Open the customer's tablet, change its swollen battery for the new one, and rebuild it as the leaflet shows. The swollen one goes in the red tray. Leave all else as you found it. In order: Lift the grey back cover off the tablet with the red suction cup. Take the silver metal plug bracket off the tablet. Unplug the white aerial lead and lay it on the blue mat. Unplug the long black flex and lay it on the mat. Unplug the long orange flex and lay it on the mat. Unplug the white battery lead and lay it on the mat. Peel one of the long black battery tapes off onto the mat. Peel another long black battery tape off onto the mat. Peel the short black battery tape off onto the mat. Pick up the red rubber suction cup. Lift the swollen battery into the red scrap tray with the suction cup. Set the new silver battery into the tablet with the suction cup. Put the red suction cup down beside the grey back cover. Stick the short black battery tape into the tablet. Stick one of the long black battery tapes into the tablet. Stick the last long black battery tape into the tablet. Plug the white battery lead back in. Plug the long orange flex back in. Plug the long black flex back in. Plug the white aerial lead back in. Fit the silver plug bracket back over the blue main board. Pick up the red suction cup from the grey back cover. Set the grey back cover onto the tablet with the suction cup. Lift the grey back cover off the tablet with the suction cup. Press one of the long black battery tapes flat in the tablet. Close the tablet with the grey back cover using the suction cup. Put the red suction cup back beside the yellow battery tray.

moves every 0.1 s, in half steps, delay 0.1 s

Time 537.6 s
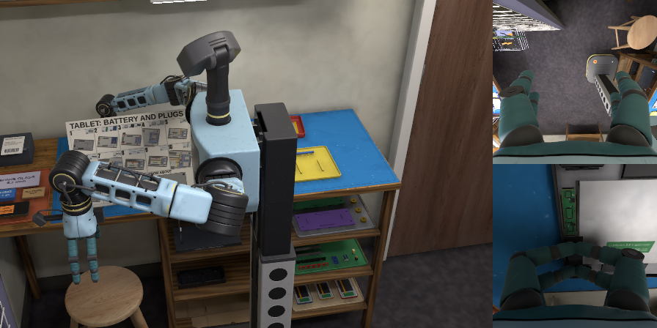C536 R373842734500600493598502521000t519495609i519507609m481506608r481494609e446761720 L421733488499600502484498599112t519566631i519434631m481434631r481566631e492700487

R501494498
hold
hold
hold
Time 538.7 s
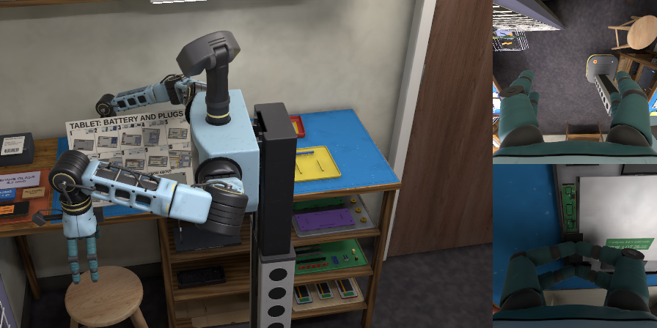C536 R373841732500600493598502521000t519495609i519507609m481506608r481494609e447760721 L421733488500600502484498599112t519566631i519434631m481434631r481566631e492700487

R509496482
hold
R502498497
hold
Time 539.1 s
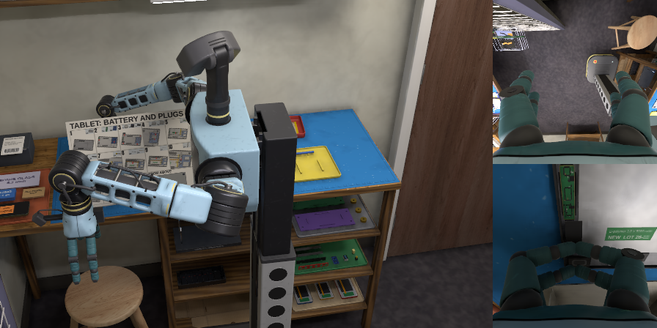C536 R374840730500600493597502522000t519495609i519507609m481506608r481494609e448759722 L421733488499600502484498599112t519566631i519434631m481434631r481566631e492700487

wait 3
R501500498
R501502498
R503504500
R503504500
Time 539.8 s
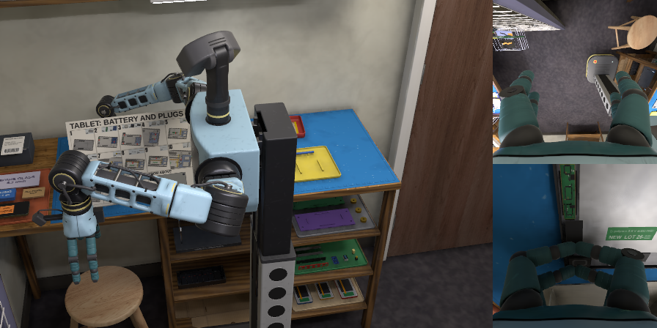C536 R374841730500600493597502522000t519495609i519507609m481506608r481494609e448759722 L421733488499600502484498599112t519566631i519434631m481434631r481566631e492700487

R503504500
hold
R503502500
R503504500
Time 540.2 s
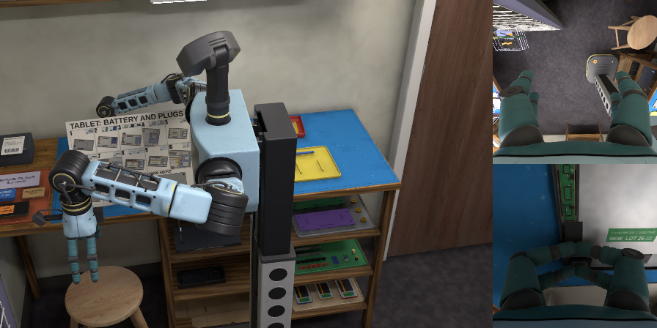C536 R374842730500600493597502522000t519495609i519507609m481506608r481494609e448760722 L421733488499600502484498599112t519566631i519434631m481434631r481566631e492700487

hold
R503498500
hold
hold
hold
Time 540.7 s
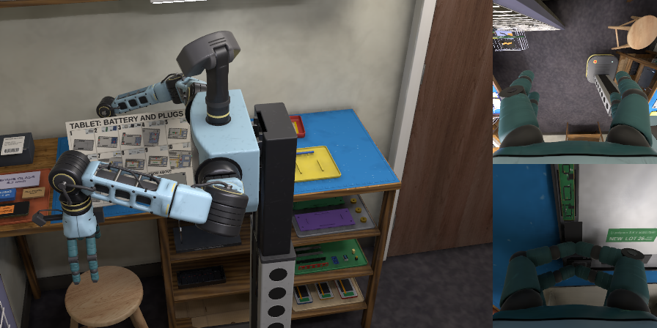C536 R374842730500600493597502522000t519495609i519507609m481506608r481494609e448760722 L421733488500600502484498599112t519566631i519434631m481434631r481566631e492700487

hold
hold
hold
R501500498
R501502498
R501504498
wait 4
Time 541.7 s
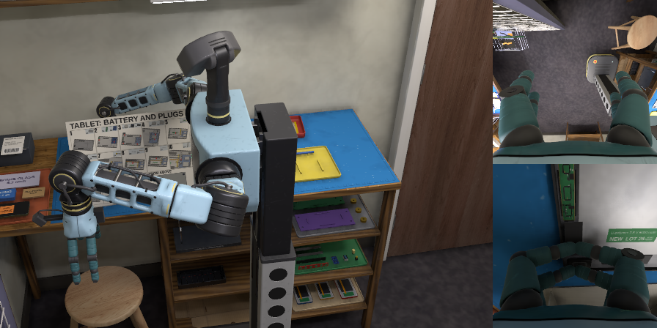C536 R374842730500600493597502522000t519495608i519507609m481506608r481494609e448760721 L421733487499600502484498599112t519566631i519434631m481434631r481566631e492700487

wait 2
R510488503497508500500i500497499m500498499
R520478507497514500500t500498500i500501500m500502500r500499500
R535470514497526500500t500492500i500506500m500507500r500493500
R549472518500532500500t500490500i500508500m500508500r500491500
R560478521500538500500
